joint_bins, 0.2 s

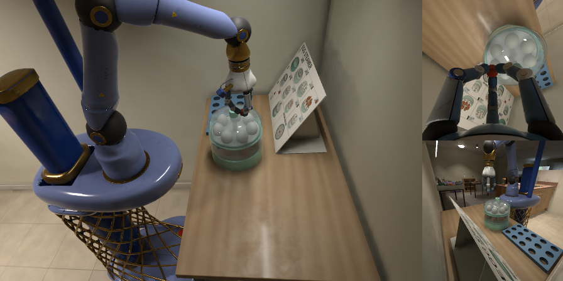R joints 4 15 29 106 -9 61 -89, 447 151 266, 1 0 -100, -47 88 0, 15, tips 0 -15 146, 12 7 146, -14 9 146. Torso joints 565. Base. Camera 518 -543 780, -20 72 -67, 98 15 -13

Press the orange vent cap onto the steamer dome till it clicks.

118 126 132 132 128 127 143 0 128 128 128 128 129 128 128 128 127 128 128 128 128
